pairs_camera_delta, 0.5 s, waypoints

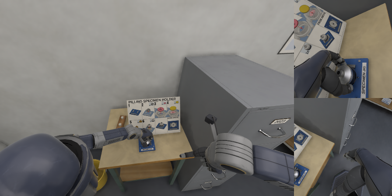R 193 244 448, -49 49 72, 87 28 40, 96, tips 15 -12 123, 21 106 124, 4 106 125, -13 107 122, -28 104 102. L -1 323 806, 1 79 61, -76 40 -51, 50, tips 16 -10 125, 25 -75 126, 6 -76 126, -10 -43 56, -22 -42 51. Base. Camera 790, 0 -78 -62

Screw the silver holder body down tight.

R: position x=+0 y=+0 z=+0 | L: position x=-1 y=+1 z=+1 rotation rx=-0.2 ry=-13.0 rz=-9.8 grip=+18 thumb thumb_x=-1 thumb_y=+5 thumb_z=+0 index index_x=-1 index_y=-14 index_z=+0 middle middle_x=+0 middle_y=-11 middle_z=+0 ring ring_x=+0 ring_y=+3 ring_z=+4 little little_x=+0 little_y=+1 little_z=+4 | base forward=+0 left=+0 turn_left=+0.0
